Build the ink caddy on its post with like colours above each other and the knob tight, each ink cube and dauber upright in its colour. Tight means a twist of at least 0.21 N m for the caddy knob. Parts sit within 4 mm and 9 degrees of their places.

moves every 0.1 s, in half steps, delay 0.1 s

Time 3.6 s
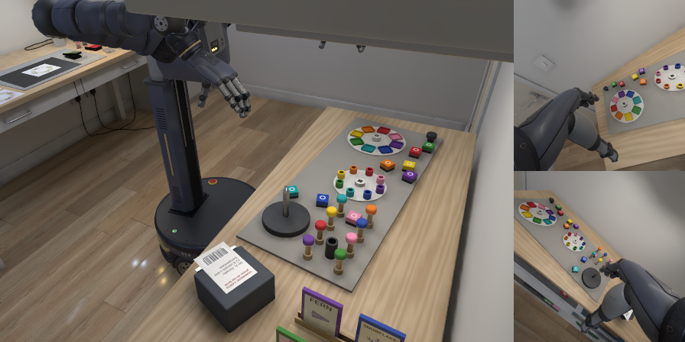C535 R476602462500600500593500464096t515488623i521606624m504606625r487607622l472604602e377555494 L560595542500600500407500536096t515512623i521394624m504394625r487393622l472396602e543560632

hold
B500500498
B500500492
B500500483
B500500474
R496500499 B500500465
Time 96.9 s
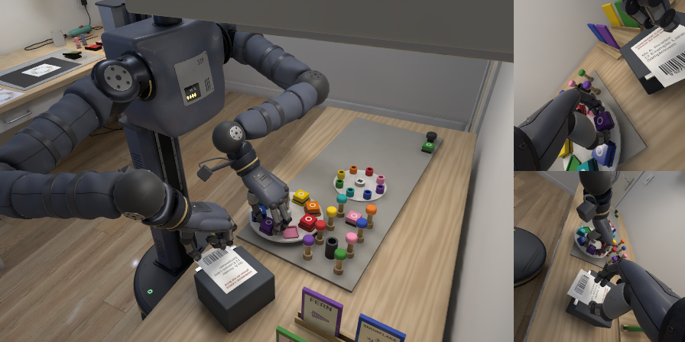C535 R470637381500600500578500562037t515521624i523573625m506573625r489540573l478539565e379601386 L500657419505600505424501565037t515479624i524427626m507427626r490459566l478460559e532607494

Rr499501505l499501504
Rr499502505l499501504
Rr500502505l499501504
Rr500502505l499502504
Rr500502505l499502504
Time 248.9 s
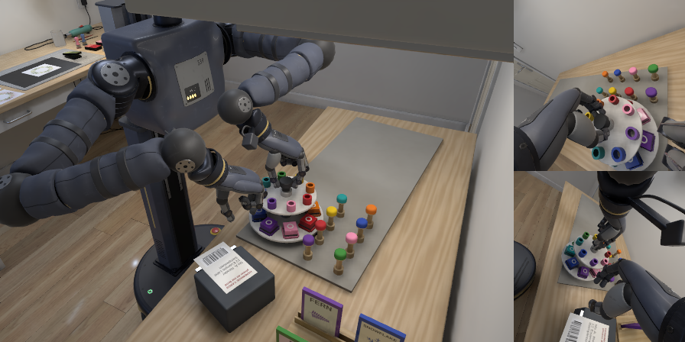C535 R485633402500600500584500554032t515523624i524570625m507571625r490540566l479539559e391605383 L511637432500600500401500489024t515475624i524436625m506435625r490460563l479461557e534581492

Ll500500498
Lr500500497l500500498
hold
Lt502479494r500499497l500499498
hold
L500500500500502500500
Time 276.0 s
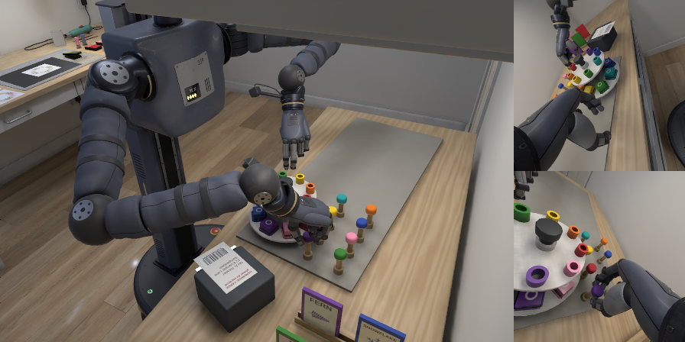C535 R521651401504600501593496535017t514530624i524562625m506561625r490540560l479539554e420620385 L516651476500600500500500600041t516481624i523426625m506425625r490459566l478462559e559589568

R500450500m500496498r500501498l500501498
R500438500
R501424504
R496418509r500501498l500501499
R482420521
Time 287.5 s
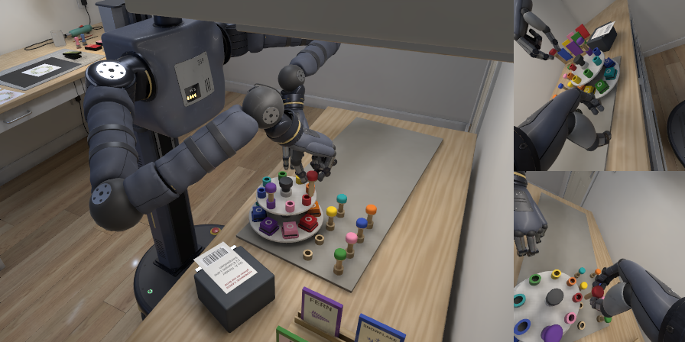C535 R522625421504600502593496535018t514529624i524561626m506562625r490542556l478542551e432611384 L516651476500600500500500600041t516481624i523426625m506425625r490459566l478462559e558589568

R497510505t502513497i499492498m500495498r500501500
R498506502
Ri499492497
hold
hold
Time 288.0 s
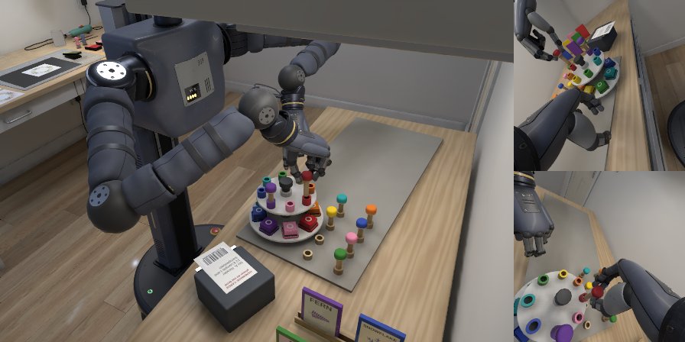C535 R521626422503600502593496535018t515529625i524561626m506562625r490543556l478542551e431612384 L516651476500600500500500600041t516481624i523426625m506425625r490459566l478462559e558589568

R502500500
hold
R503502497502500502500
hold
R502504500
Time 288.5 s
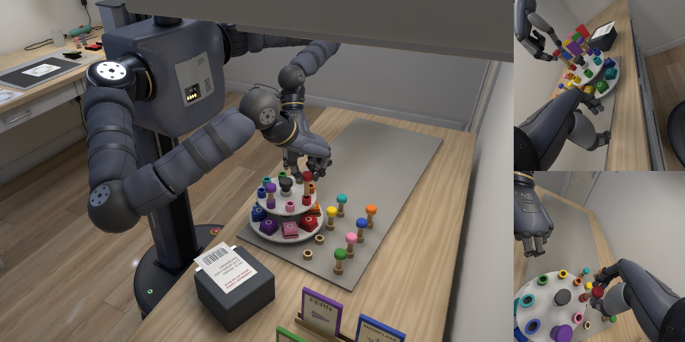C535 R522627422503600503594497535018t515529625i524561626m506562625r490543556l478542551e431612384 L516651476500600500500500600041t516481624i523426625m506425625r490459566l478462559e558589568

R502506502
R500508502
R500508500
R500508498
R500508500
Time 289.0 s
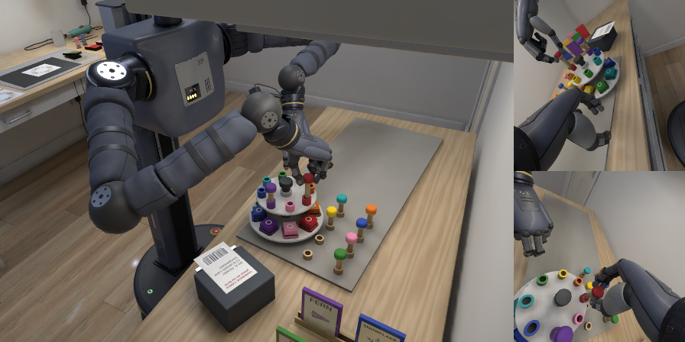C535 R522628422502600503593497535018t515529625i524561626m506562625r490543556l478542551e431613384 L516651476500600500500500600041t516481624i523426625m506425625r490459566l478462559e558589568

hold
hold
hold
R500502500
R500506500500500502500
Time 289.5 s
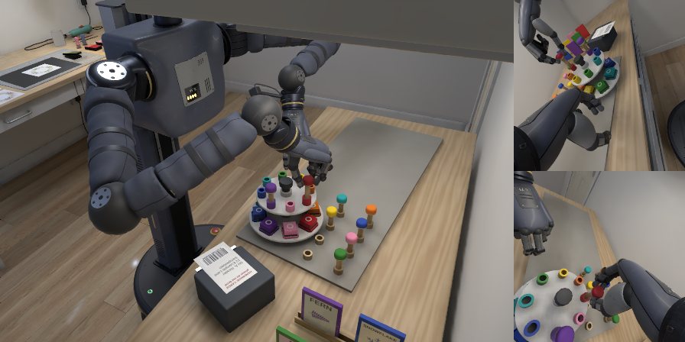C535 R522629422502600503594497535018t515529625i524561626m506562625r490543556l478542551e431613384 L516651476500600500500500600041t516481624i523426625m506425625r490459566l478462559e558589568

R500510500
R500512502
R500510500
R500508500
R500506500
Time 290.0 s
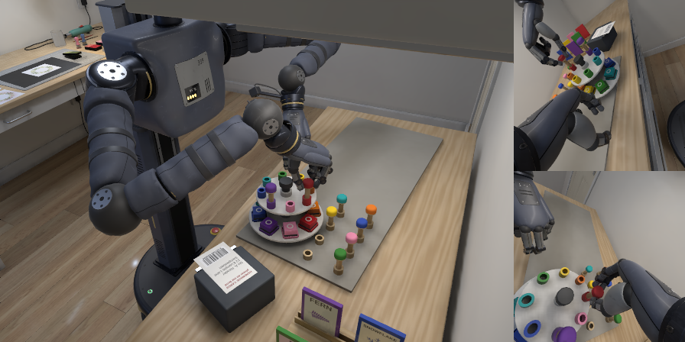C535 R522632422502600503594497535018t515529625i524561626m506562625r490543556l478542551e431614385 L516651476500600500500500600041t516481624i523426625m506425625r490459566l478462559e558589568

hold
hold
hold
Rt501507498i499496499m500498499
Rt500499500i500499500m500499500
Rt500498500i500502500m500502500
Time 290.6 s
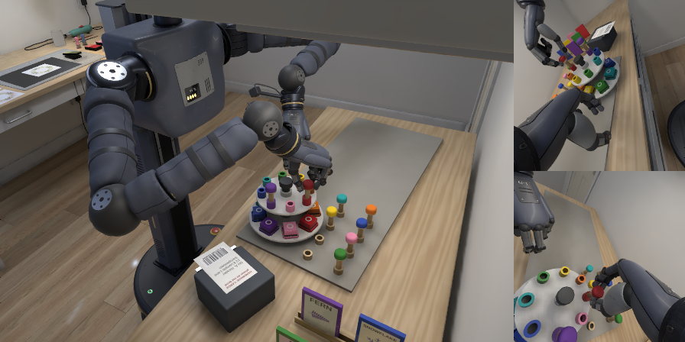C535 R522632422502600503594497535019t514528625i524561626m506562625r490543556l478542551e431614385 L516651476500600500500500600041t516481624i523426625m506425625r490459566l478462559e558589568

Rt500498500i500503500m500503500
Rt500497500i500504500m500504500
Rt500496500i500507500m500506500r500499502l500499501
Rt501498500m500504500r500496504l501498505
Ri499504500r500499505l500499504
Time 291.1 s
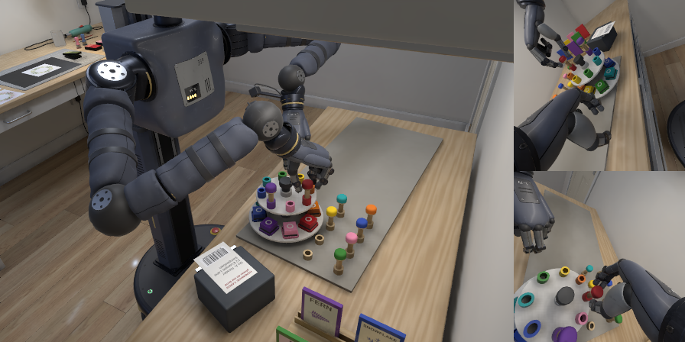C535 R522632422502600503594497535030t514524625i524568626m506569625r490542558l478540552e431615385 L516651476500600500500500600041t516481624i523426625m506425625r490459566l478462559e558589568

Rm500501500r500499503l501498504
Rr500501504l501499504
Rl501499504
Rr500501503l500501503
Rr500500502l500500501
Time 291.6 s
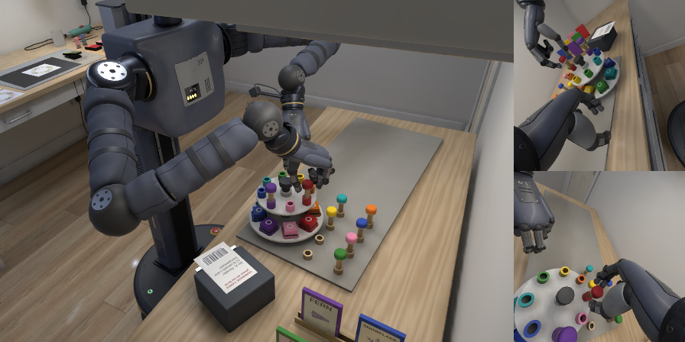C535 R522632422502600503594497535031t515524625i523570626m506570625r490541564l479539559e431615385 L516651476500600500500500600041t516481624i523426625m506425625r490459566l478462559e558589568

Rl500500501
Rr500499501
Rr500499501
R500496500
R500490498
R500480498
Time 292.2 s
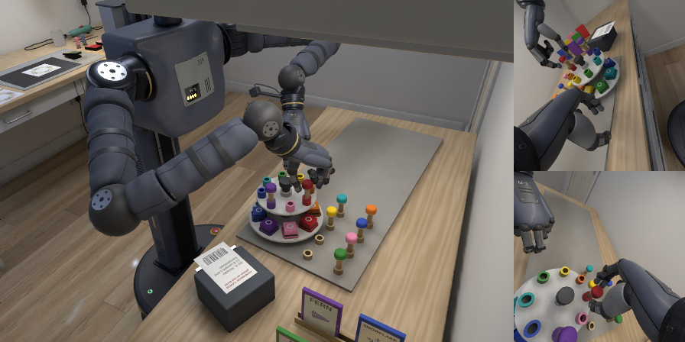C535 R522632422502600503594497535031t515524625i523570626m506570625r490540566l479539560e431614385 L516651476500600500500500600041t516481624i523426625m506425625r490459566l478462559e558589568

R502470498
R504468499500496500500
R506474501500490500500
R511484502500482500500
R517494502500474498500
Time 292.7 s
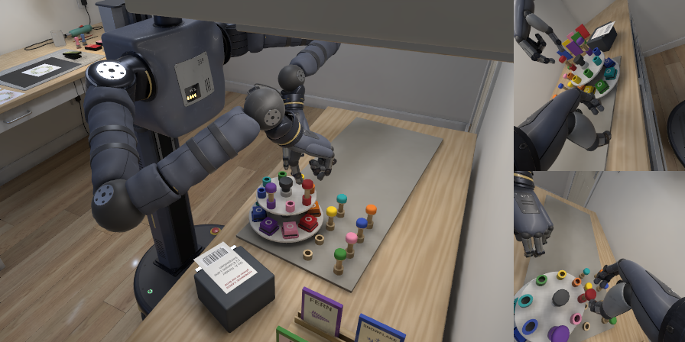C535 R523625422501600503592497540031t515524625i523570626m506570625r490540566l479539560e434611385 L516651476500600500500500600041t516481624i523426625m506425625r490459566l478462559e558589568

R519500502498470498500
R519502502498470498500
R519500502500468498500
R519500502500468500500
R519504502500468500500
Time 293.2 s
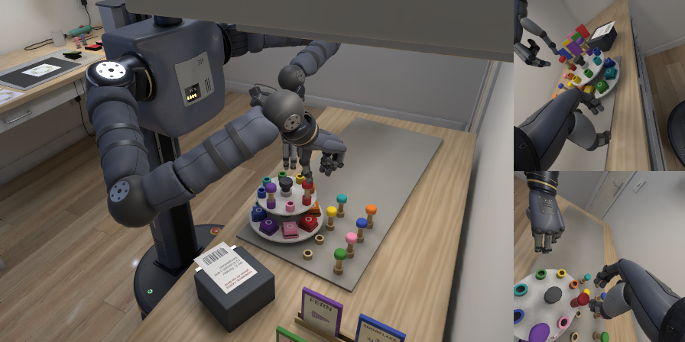C535 R528625422502600503577497564031t515524625i523570626m506570625r490540566l479539560e442611387 L516651476500600500500500600041t516481624i523426625m506425625r490459566l478462559e559589568

R519514504500470498500
R517528502500472498500
R516544500500472498500
R518558500502476500500
R518566500502480500500
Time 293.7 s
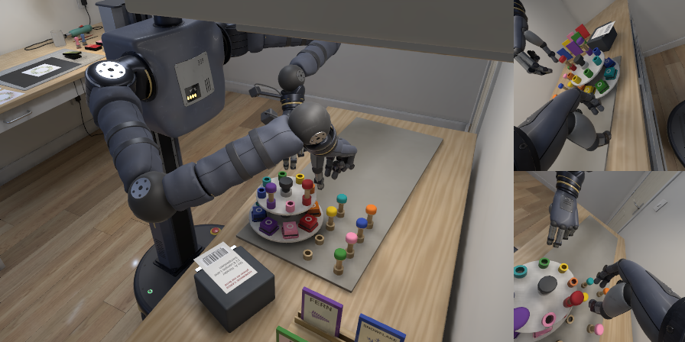C535 R533632423502600503557496582031t515524625i523570626m506570625r490540566l479539560e449614392 L516651476500600500500500600041t516481624i523426625m506425625r490459566l478462559e559589568

R519564502500484498500e514518515
R515560505500486498500e511514514
R511550504500490500500e509514510
R505540503e504516507
R500530502
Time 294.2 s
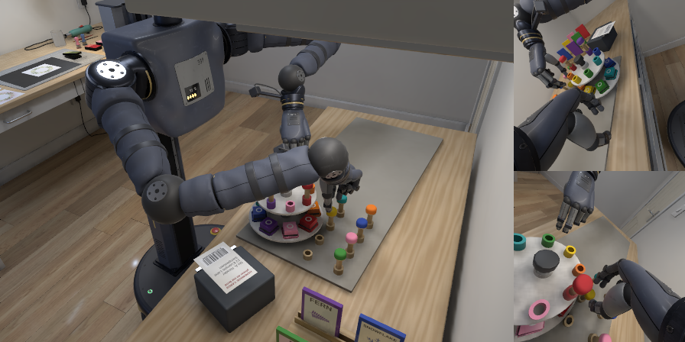C535 R537648423501600505546495589031t515524625i523570626m506570625r490540566l479539560e452618395 L516652476500600500500500600041t516481624i523426625m506425625r490459566l478462559e558589568

R498526500
R498524500
R500520500
R502514500
hold
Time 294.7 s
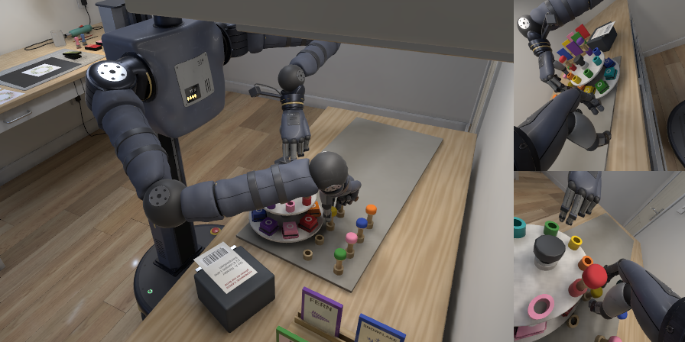C535 R537654424502600504546495589031t515524625i523570626m506570625r490540566l479539560e451621396 L516651476500600500500500600041t516481624i523426625m506425625r490459566l478462559e559589568

hold
hold
R498498502t500506500i500494500m500495500
R498496502
Rt500506500i500493500m500495500
Rt500505500i500493500m500495500
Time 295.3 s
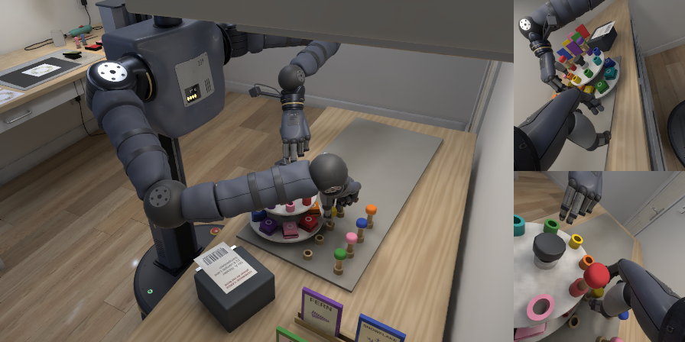C535 R537654424502600504546495589022t515528625i524565626m506565625r490540566l479539560e451621396 L516651476500600500500500600041t516481624i523426625m506425625r490459566l478462559e559589568

R500500500t500500499i500498499m500495500
Rt500502499i500497499m500499500
Rt501510497i499495498m500499498l500500499
Rt501517496i499492498m500496498r500500497l500500497
Rt501515496l501500497
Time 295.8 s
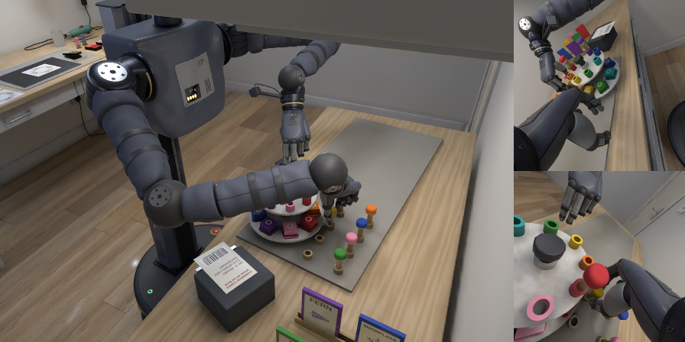C535 R537654424502600504546495589019t515529624i524562626m506563625r490540566l479539559e451621396 L516651476500600500500500600041t516481624i523426625m506425625r490459566l478462559e559589568

Rr500500497
Ri498491498m500494498r500500497l501501497
Rt502513496i498491497
Rm500493497r500500497
Rt502514496r500500497l500500498
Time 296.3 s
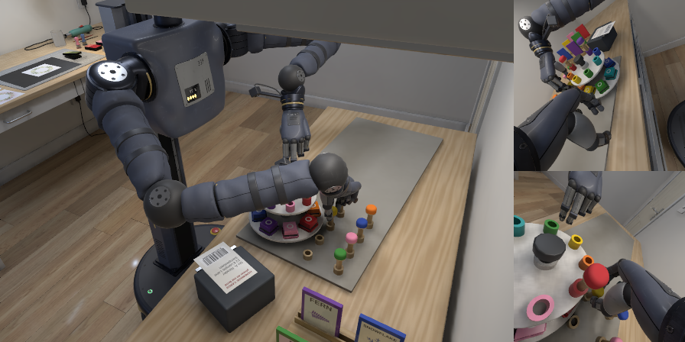C535 R537654424502600504546495589017t515530624i524562626m506563625r490540560l479540554e451621396 L516651476500600500500500600041t516481624i523426625m506425625r490459566l478462559e559589568

R500498500t502515496i498491497l500500498
R500492500r500501497
R500484500t503516495l500501499
R500474500l500501499
R500466500i499490497r499501499
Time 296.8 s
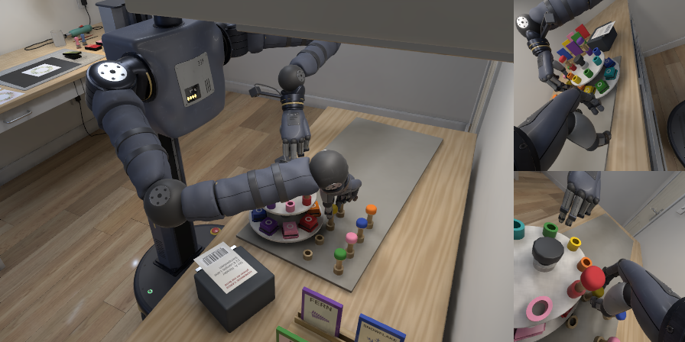C535 R537651424502600504546495589017t515530624i524562626m506563625r490541557l479541552e452620395 L516651476500600500500500600041t516481624i523426625m506425625r490459566l478462559e559589568

R500454500
R498442500t502517495m500493497r500501499l500501499
R498428502r500502499
R497420503i497489497
R486420511
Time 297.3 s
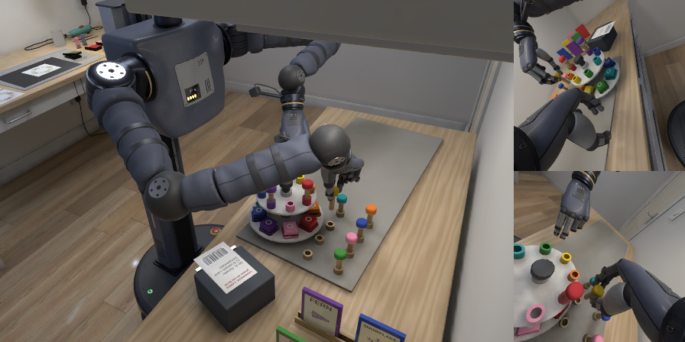C535 R537635424502600504546495589017t516531624i525562626m507563625r490543556l478542551e454613394 L516651476500600500500500600041t516481624i523426625m506425625r490459566l478462559e559589568

R472428523
R460452538e482486486
R452476552e476498485
R452492558
R454500560
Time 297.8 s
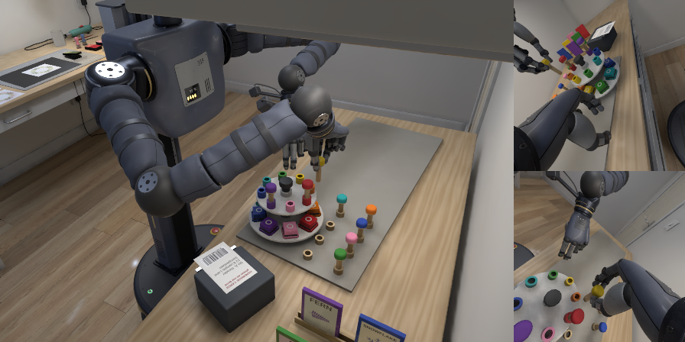C535 R527624435502600504546496589017t516531624i524562626m507563625r490543556l478542551e450610391 L516652476500600500500500600041t516481624i523426625m506425625r490459566l478462559e559589568

R460502548
R469502534
R482506519502500502500
R494512508
hold
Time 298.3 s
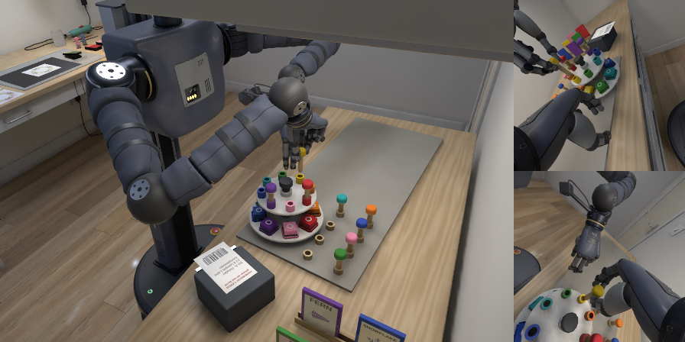C535 R520625443501600505546495589017t516531624i524562626m507563625r490543556l478542551e446613390 L516651476500600500500500600041t516481624i523426625m506425625r490459566l478462559e558589568

hold
hold
hold
R500500498
R500502498
R500502498502500500500
